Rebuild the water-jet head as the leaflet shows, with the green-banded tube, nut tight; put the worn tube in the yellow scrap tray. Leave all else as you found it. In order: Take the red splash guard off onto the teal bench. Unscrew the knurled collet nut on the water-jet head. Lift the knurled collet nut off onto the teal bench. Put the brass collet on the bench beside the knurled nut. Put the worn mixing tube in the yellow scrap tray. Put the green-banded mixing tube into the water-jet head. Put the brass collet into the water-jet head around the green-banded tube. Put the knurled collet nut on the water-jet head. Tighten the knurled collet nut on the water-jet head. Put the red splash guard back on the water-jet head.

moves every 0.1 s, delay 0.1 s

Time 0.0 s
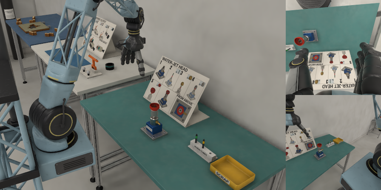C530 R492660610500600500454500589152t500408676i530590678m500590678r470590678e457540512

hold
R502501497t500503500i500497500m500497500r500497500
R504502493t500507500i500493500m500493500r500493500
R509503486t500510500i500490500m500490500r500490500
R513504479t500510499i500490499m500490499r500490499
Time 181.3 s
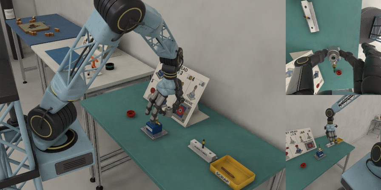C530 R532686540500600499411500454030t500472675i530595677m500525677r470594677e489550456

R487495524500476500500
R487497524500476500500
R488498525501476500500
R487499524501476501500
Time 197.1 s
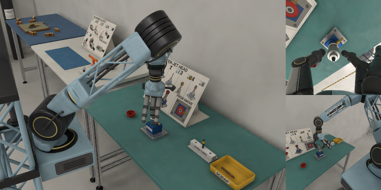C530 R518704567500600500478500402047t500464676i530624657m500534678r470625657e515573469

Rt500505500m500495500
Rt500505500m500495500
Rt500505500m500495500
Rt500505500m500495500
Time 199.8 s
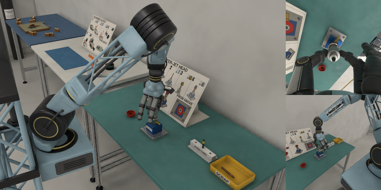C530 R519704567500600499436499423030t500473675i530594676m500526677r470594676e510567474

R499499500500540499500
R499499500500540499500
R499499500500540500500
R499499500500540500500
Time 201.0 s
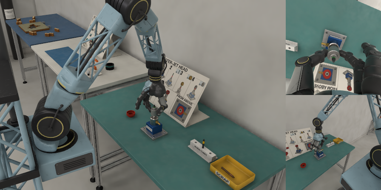C530 R519705566500600500436500577030t500473675i530594676m500526677r470594676e490552491

R500499501500539500500
R500499501500539500500
R500499501500540500500
R500499501499540500500
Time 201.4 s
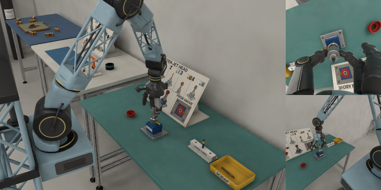C530 R519705566499600500489500599030t500473675i530594676m500526677r470594676e484549497

R500499501499540500500e489495511
R500499500500540499500
R500499500500540499500
R500499501500539500500
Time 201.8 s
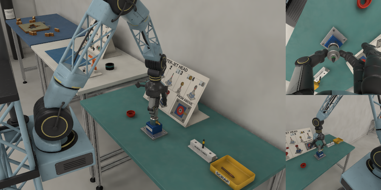C530 R519705566500600500546500589030t500473675i530594676m500526677r470594676e479547502

R501499501500539500500
R501499501500540500500
R500499501500540500500
R500499501500540500500
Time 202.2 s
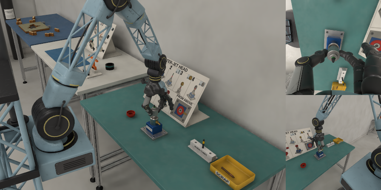C530 R519705566500600500587500549030t500473675i530594676m500526677r470594676e474546507

R500499501500540500500
R500499501499540500500
R500499501500539500500
R500499501500539500500
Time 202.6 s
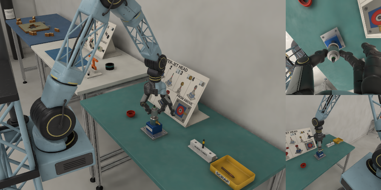C530 R518705566500600500600500500030t500473675i530594676m500526677r470594676e471546511

R500499500500540500500
R500499500500540500500e492500509
R500499500500540500500
R500499500500540500500
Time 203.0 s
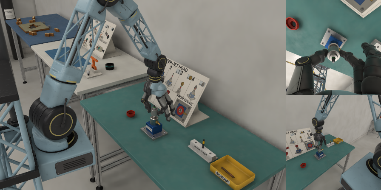C530 R518705566500600501579500439030t500473675i530594676m500526677r470594676e466545516

R500499500500540500500
R500499500500539500500
R500499500500539500500
R500499500500539500500
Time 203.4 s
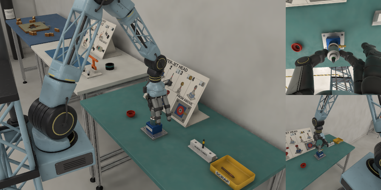C530 R518705566500600500533500406030t500473675i530594676m500526677r470594676e461546521

R500499500500536500500
R500499500500531501500
R500499500500523500500
R500499500500515500500
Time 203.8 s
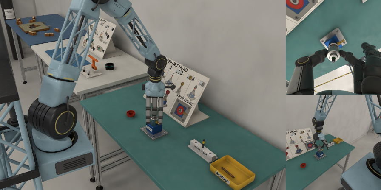C530 R518705567500600500488500401030t500473675i530594676m500526677r470594676e458546525

R500499500500507500500
hold
hold
Rt500519493m500471488
R499499500t500506499m500491498
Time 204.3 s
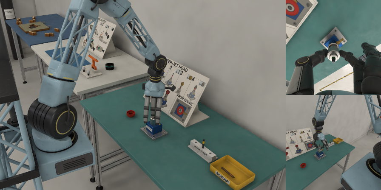C530 R518705567500600500482500402030t500473675i530594676m500526678r470594676e457546525

Rt500499500m500500501
Rm500500499
Rt500499499m500500499
Rm500500499
Rt500497500i500504498m500502500r500504498
Rt500492500i500514493m500507500r500513494
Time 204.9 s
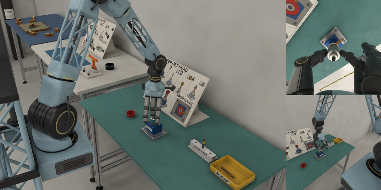C530 R518705567500600500482500402035t500470675i530595676m500529678r470594676e457546525

Rt500490500i500517491m500510500r500520489
Ri500516490m500507500r500521487
Rt500496500i500516489m500503500r500516489
Ri500512490r500510492
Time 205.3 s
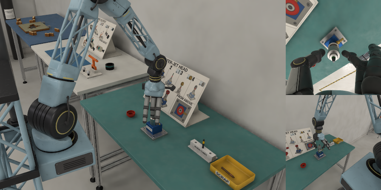C530 R518704567500600500482500402053t500461675i530613666m500538678r470616664e457546525

Ri500508493r500506495
Ri500504497
Ri500503497
R500499499i500504496
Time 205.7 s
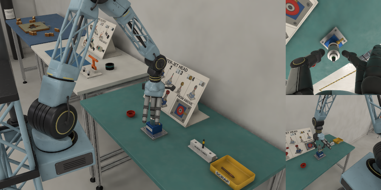C530 R518705567500600500482500402053t500461675i530622659m500538678r470624657e457546525

hold
hold
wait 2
R500500500500499500500
R500500500500492500500
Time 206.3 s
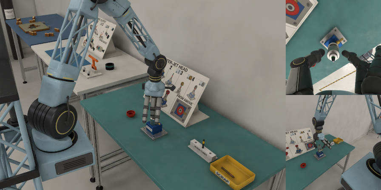C530 R518704566500600500482500402053t500461675i530625657m500538678r470625657e457546525

R500500500500482500500
R500500499500469500500
R500500499500459500500
R500500500500452500500e515499484
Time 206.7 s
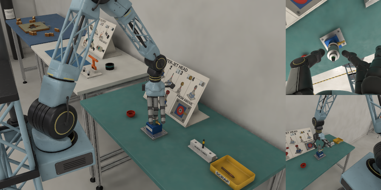C530 R518704566500600500523500403053t500461675i530625657m500538678r470625657e460546522

R500500500500449500500
R500500500500448500500
R500500500500448500500
R500500500500449501500
